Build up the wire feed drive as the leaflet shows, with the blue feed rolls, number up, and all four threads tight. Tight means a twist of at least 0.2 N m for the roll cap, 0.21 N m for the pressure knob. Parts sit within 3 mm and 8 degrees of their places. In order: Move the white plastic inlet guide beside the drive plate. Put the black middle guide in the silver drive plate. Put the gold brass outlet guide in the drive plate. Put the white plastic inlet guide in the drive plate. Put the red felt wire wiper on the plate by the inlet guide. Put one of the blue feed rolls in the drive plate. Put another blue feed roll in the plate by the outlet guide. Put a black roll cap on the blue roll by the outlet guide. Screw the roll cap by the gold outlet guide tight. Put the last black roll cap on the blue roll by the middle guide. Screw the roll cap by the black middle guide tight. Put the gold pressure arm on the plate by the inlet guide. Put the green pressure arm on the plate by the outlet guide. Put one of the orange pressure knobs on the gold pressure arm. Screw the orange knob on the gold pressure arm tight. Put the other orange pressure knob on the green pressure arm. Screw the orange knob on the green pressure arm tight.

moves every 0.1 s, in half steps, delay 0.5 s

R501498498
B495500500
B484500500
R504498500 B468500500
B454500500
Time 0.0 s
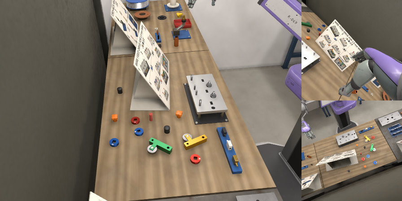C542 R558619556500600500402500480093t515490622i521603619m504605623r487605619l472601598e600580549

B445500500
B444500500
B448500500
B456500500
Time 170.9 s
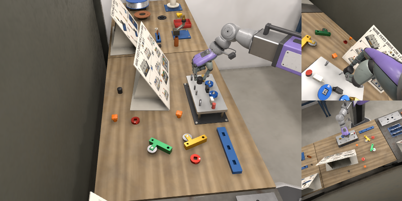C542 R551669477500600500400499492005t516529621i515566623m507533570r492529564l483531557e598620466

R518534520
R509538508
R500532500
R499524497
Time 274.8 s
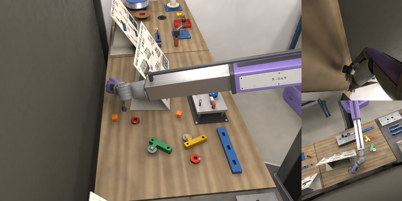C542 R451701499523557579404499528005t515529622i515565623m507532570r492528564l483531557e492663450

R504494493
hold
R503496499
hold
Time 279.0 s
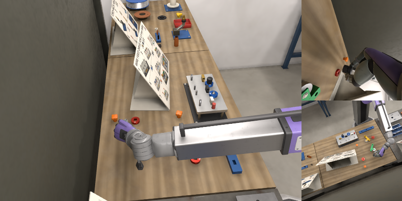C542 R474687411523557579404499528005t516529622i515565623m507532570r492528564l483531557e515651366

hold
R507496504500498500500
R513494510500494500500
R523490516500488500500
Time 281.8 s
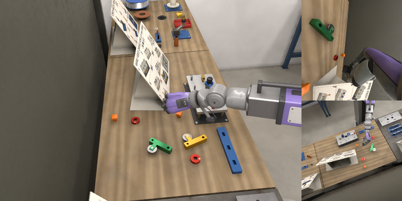C542 R513674438463557573410499456005t515529622i515565623m507532570r492528564l483531557e578638405

R546492532500478500500
R543494533500478500500
R542494532500478500500
R542492532500478500500
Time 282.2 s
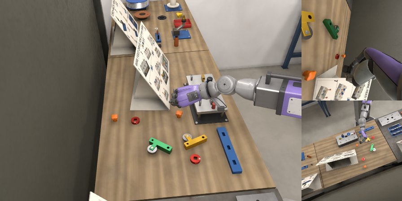C542 R521673444452557567418499443005t515529622i515565623m507532570r492528564l483531557e587637415

R542492532500480500500
R543494533501480498500
R543494533501480498500
R549496531498480499500
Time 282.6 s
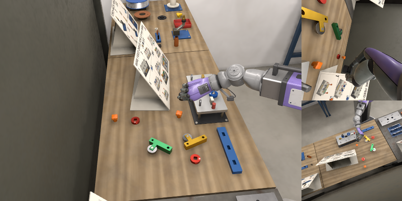C542 R530672450442557559428499431005t515529622i515565623m507532570r492528564l483531557e596637425

R552500531498480499500
R557504529500482500500
R559504530501482498500
R560504529499482497500
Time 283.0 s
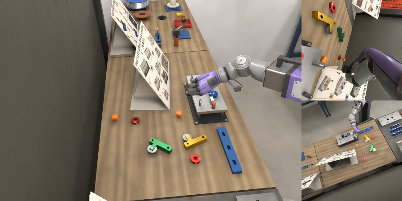C542 R538670456434557550439499421005t515529622i515565623m507532570r492528564l483531557e603636436

R557504529499482497500
R559506530500484500500
R559506530500484500500
R554512527499484497500t502510497
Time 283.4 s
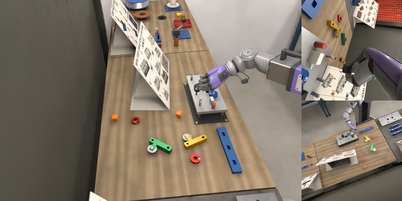C542 R549671462428556541450499413005t515529622i515565623m507532570r492528564l483531557e611636446

R542520523499486497500
R527530514
R513536505
R504532500
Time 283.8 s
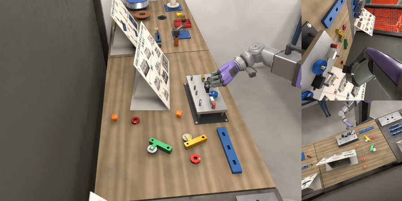C542 R561672467424556532461499408005t515529622i515565623m507532570r492528564l483531557e620637456

R500524500
hold
R498504499501498498500
hold
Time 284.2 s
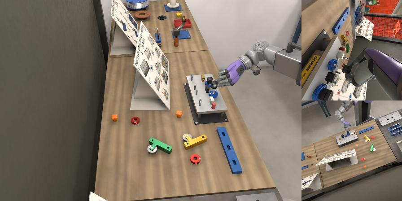C542 R567677471422557527467499406005t516529622i515565623m507532570r492528564l483531557e624641462

hold
hold
hold
hold
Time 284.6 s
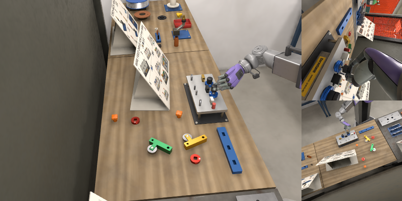C542 R567680471422557527467499406005t516529622i515565623m507532570r492528564l483531557e624644462

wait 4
R499500497
hold
hold
R499498497
hold
hold
R501500498
R502500497
R503498495
R502498497
hold
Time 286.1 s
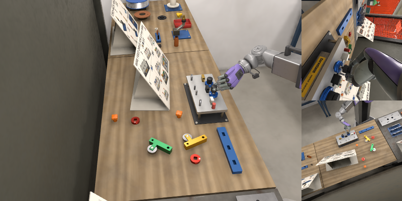C542 R567680470423557527467499406005t516529622i515565623m507532570r492528564l483531557e623644462

R500500500
R500502500
hold
R501502498
Rt500510497
R499502497
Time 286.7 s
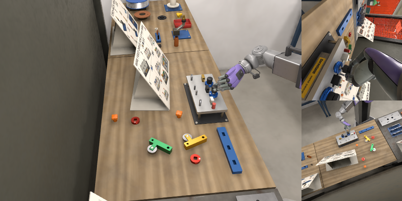C542 R567680470423557527467499406005t516529622i515565623m507532570r492528564l483531557e624644462

hold
R498502499
R500502500
hold
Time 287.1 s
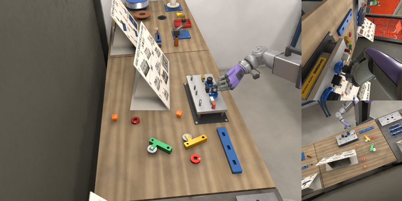C542 R567681470423557527467499406005t516529622i515565623m507532570r492528564l483531557e624644462

hold
R499500497
R499502497
hold
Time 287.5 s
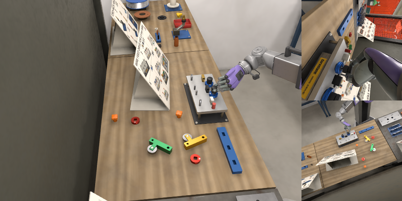C542 R567682470423557527467499406005t515529622i515565623m507532570r492528564l483531557e624645462

R501502498
R501502498
R500502500
R498502499
R498502499
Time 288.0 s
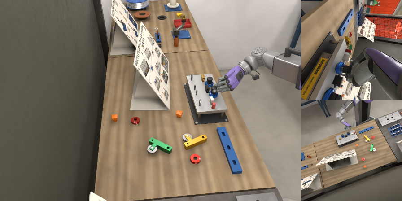C542 R567682470423557527467499406005t515529622i515565623m507532570r492528564l483531557e624645462

R499498497
hold
hold
hold
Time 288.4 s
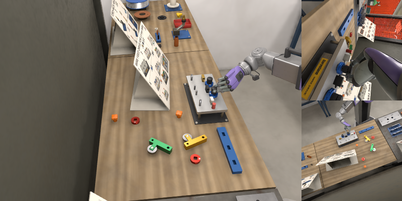C542 R567683470423557527467499406005t515528622i515565623m507532570r492528564l483531557e624646462

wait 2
Rt501506498i501495499
Rt500501500i500499500r500500499
Rt500499500i500501500r500500501
Ri500501500r499500500
Ri500501500r500500499
Rt500499500i500502500r500500499
Rt500496500i500505500
Rt500492499i500508500m500501507r500500503l500500506
Rt500495500m500501506r499502509l500500505
Rm499502511l500501509
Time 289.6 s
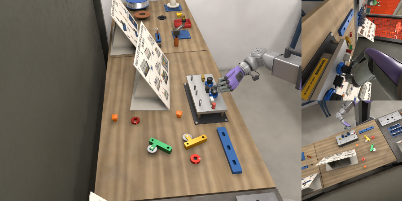C542 R567683470423557527467499406008t515526622i515566623m507532570r492528565l483531557e624646462

Rm499502506r499501505l500501505
Ri500501500r500501503l500501503
Rm500501503r500501503l500501502
Rm500501503r500501503l500501502
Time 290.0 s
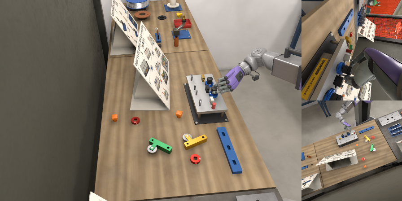C542 R567683470423557527467499406018t515520621i516573623m507533575r492529569l483531561e624646462

Rm500501503l500501505
Rm500501503
R501498498498502499500m500501503l500500502
R501498498498506499500l500500501
R498498499498510496500
R498496499497512493500
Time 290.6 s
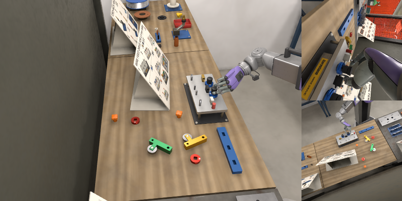C542 R567683470423557527467499406020t515520622i516575623m506535583r492531577l482532568e624646462

R497496498496514491500
R497494498496518488500
R497494498496520488500
R499494497494520490500
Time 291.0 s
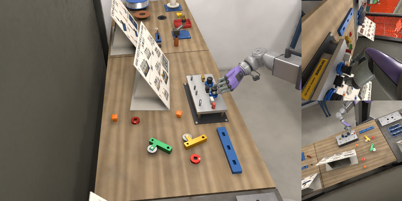C542 R567683470424559529464499407021t515520622i516575623m506536586r492531578l482532570e624645461

R498494496494518490500
R497494498494518490500
R497496498494518490500
R497496498493518489500
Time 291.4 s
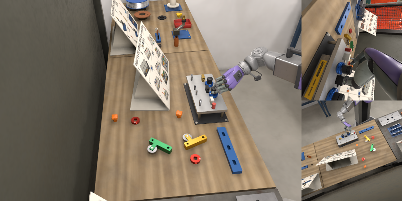C542 R567682470433565535453499412021t515520622i516575623m506536586r492531578l482532570e623642457

R497496498492518490500
R497496498490518489500
R497498498490518489500
R497498498489516491500
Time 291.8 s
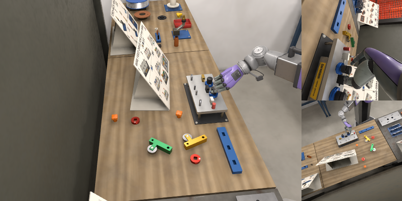C542 R566681470442571540442499418021t515520622i516575623m506536586r492531578l482532570e621639453

R498498499489516491500
R498496499490516489500
R497496498490516489500
R496496500489518491500
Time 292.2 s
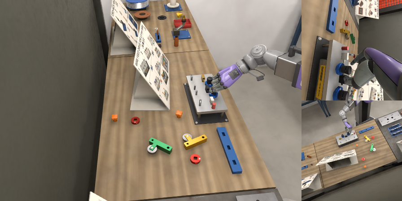C542 R566681470453578542432499426021t515520622i516575623m506536586r492531578l482532570e619637450

R497498501489518491500
R497498501490516489500
R498498499490516489500
R498496499489516491500
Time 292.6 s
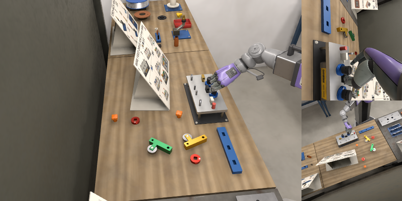C542 R566681470463584540424498435021t515520622i516575623m506536586r492531578l482532570e617634449

R498498499486516492500
R497498501485516494500
R498500503484516495500
R499500502486518496500
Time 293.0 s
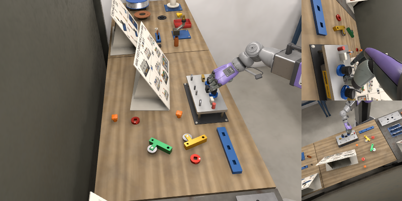C542 R566681470474589537417499444021t515520622i516575623m506536586r492531578l482532570e614632449

R499500502486518496500
R499500502487516495500
R498500503485516494500
R497498501486516496500
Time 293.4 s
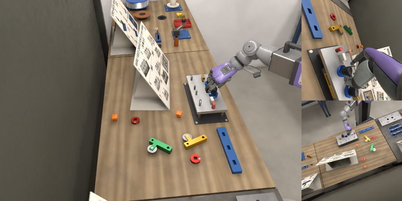C542 R566681470482593531411498454021t515520622i516575623m506536586r492531578l482532570e612631450

R497498501486516496500
R500498500486516496500
R499500502484516495500
R499500502484516495500
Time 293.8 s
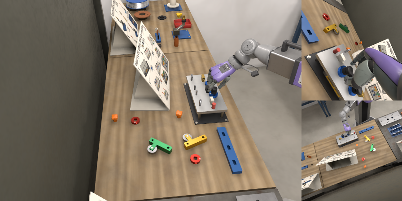C542 R566682471489597523406498465021t515520622i516575623m506536586r492531578l482532570e610631452

R497500501485516494500
R499500502487516495500
R499500502489514496500
R499500502489512498500
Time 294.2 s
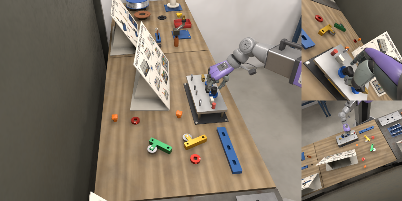C542 R566682470494599514403497476021t515520622i516575623m506536586r492531578l482532570e609630453

R500498500492508498500
R500498500494506499500
hold
hold
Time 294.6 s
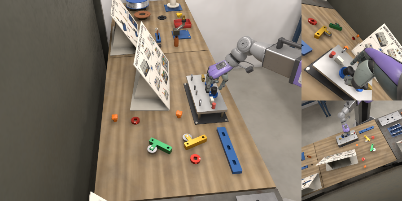C542 R565682471498600505401499487021t515520622i516575623m506536586r492531578l482532570e608630455

hold
hold
hold
hold
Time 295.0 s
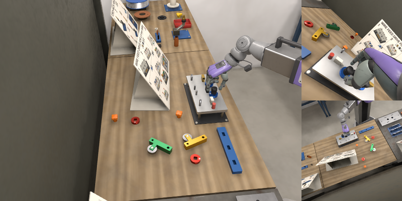C542 R565682471499600500400499492021t515520622i516575623m506536586r492531578l482532570e607630456

hold
R502500497t500503500i500499500
R505500496t500502500i499500500
Rt500506499i500495500m500500499r500499498l500500499
Rt500502500i500499500m500501501r500500499l500500501
hold
Rt500505499i500497500m500500499r500500498l501500500
Rt500499500i500499500m500499500r499500500l500500501
Rt500503499i500498500m500499499r500500499l500501500
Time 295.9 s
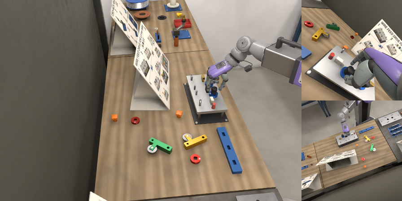C542 R566682470499600500400499492017t515523622i515574623m506536586r492531578l482532570e608630456

Rt500500501i500501500m500500501r500500501l500501501
Rt500503500i500498500
hold
Rt499504500r500500499
Ri499498500r500500499
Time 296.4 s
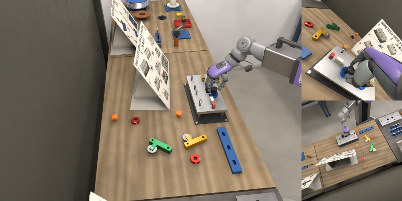C542 R566682470499600500400499492012t515526621i516571623m506536586r491531578l482532570e608630456

Rt500498500
Rt500498500i500497500
Ri500496500
Ri501496499
Rt500502500i500498500
Rt501507498i501494499m500499498r500499497l501499499
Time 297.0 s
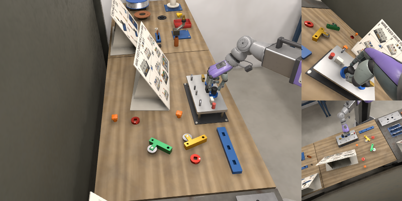C542 R566682470499600500400499492008t515529622i515569623m506536587r491531578l482533570e608630456

Rt501511497i501489498m500498496r500499496l501499496
Rm500498496r500499496l502499496
Rm500498496r500499496l502500496
Rm500498496r500499496l502500496
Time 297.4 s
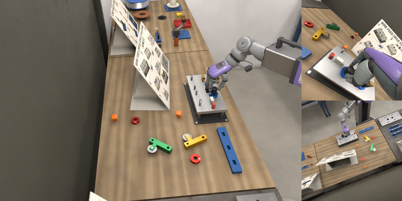C542 R566682470499600500400499492009t515527622i515566623m506536587r491531578l482533570e608630456

Rm500499496r500499496l501499496
Rm500499496r500499496l501499496
Rm500499496r500499496l500499496
Rm500499496r500499496
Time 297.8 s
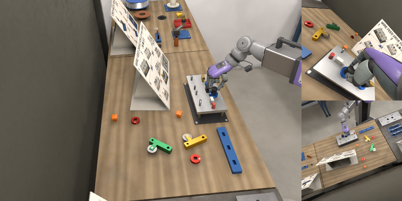C542 R566682470499600500400499492005t515529621i515566623m506534582r492530574l483531566e608630456

Rm500499496r500499496l500500498
Rm500499496r500500496l500501498
hold
Rm500500497r500500497
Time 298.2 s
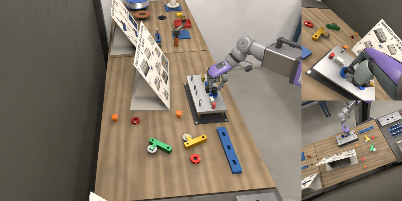C542 R566682470499600500400499492004t515529621i515566623m507532577r492529569l483530560e608630456

hold
hold
Rt501508498m500501498r500501498
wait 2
Rt501505498i501495499m500500503r500500502l500500502
Rt500496500i500504500m500500504r500500504l500500503
Rt498495500i502505500m500500505r500500504l500500503
Rt493497500i507502500m500501504r500500504l500500503
Rt487502500i512498500m500501504r500500503l500500503
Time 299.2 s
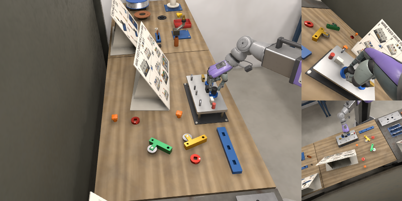C542 R566682470499600500400499492005t515529621i515566623m507533570r492529564l483531557e608630456

Rt485507500i513494500r500501503
Rt490508500i509492500m500500502l500501502
Rt499509500i502491499m500500502r500501502
Rt506511499i495489498l500500501
Rt510512498i493488497l500500501
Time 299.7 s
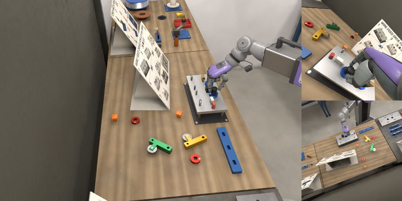C542 R566682470499600500400499492011t510525621i520569623m507533576r492529570l483531560e608630456

Rt510508499i495493498m500501501r499500501
Rt511508498l500500501
Ri495494498m499500502r500500501
Rt511508498i494493498
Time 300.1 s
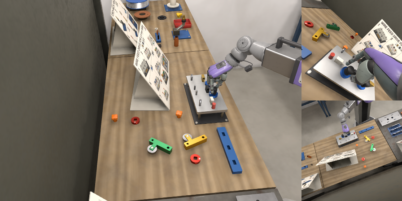C542 R566682470499600500400499492000t499534622i530559622m507534578r492530572l483532563e608630456

Rt512508497i494493498r500500501
Rt512509496i494492497
Rt512511496i494491497
Rt510512496i495490497
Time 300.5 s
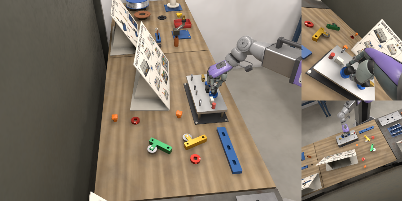C542 R566682470499600500400499492000t502534622i528559622m507534579r491530573l482532564e608630456

Rt509512496
Rt503499499i498501500l500500501
Rt501496499i499504500
Rt500496499i500505500
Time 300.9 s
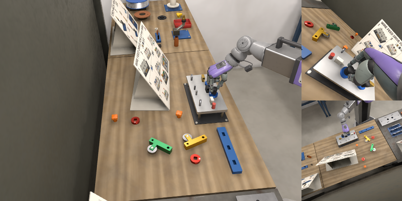C542 R566682470499600500400499492004t509530622i521564623m506534581r492530574l482532564e608630456

Rt496497500i504503500
Rt490501500i510499500
Rt486505500i514495500
Rt487508500i512493500
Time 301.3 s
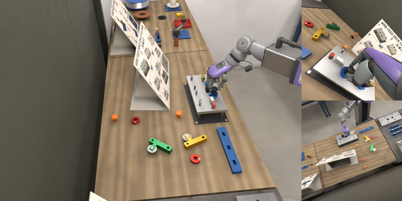C542 R566682470499600500400499492007t514528622i516566623m506534581r492530574l482532564e608630456

Rt495508500i505492499
Rt503510499i497490498
Rt509512498i493488497
Rt511509499
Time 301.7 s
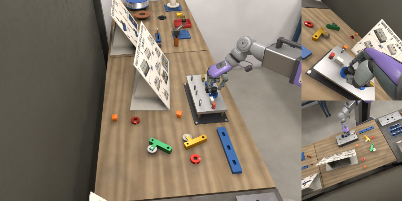C542 R566682470499600500400499492010t507526621i523569623m506534581r492530575l482532565e608630456

Rt510508499
Rt510508498i495493498
Rt511508498i494493498
Rt512508497i494493498
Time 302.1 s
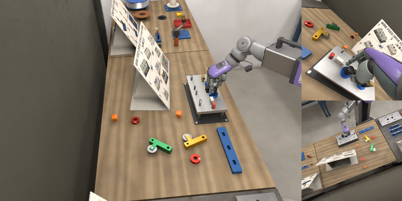C542 R566682470499600500400499492000t500534621i529558622m506534581r492530575l482532565e608630456

Rt512509497i494492498
R500500500t512510496i494491497
Rt512511496i495490497
Ri497489497
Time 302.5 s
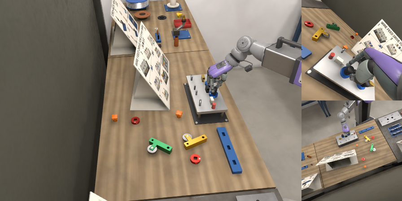C542 R566682470499600500400499492000t502533622i527560622m506534581r492530575l482532565e608630456

Rt504500500i497501500
Rt502497500i498503500
Rt501495500i499505500
Rt498497500i502503500
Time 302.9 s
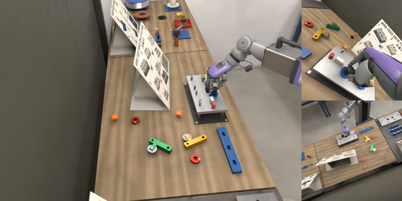C542 R566682470499600500400499492004t510530622i519564623m506534581r492530575l482532565e608630456

Rt492499500i508501500
Rt487504500i513496500
Rt486507499i513493499
Rt492508499i508492499
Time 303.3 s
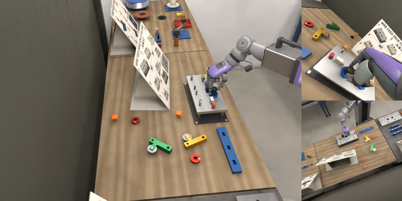C542 R566682470499600500400499492008t514527622i515568623m506534581r492530575l482532565e608630456

Rt500509499i500491499
Rt507511499i494489498
Rt509512498i493489497
Rt510508499i495493498
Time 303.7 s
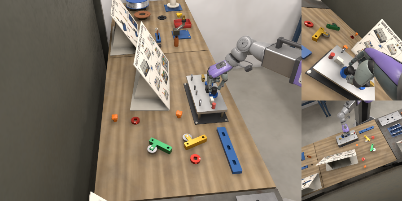C542 R566682470499600500400499492008t504527622i526567623m506534581r492530575l482532565e608630456

hold
Rt511508498i495493498
Rt512508498i495493498
Rt512508497i494492498
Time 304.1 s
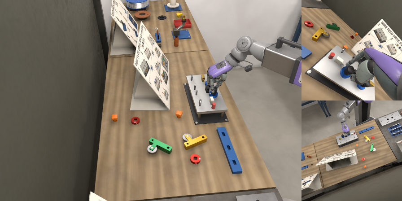C542 R566682470499600500400499492000t501534622i528558622m506534581r492530575l482532565e608630456

Rt512509496i494492497
Rt512511496i494490497
Ri495490497
Rt509513495
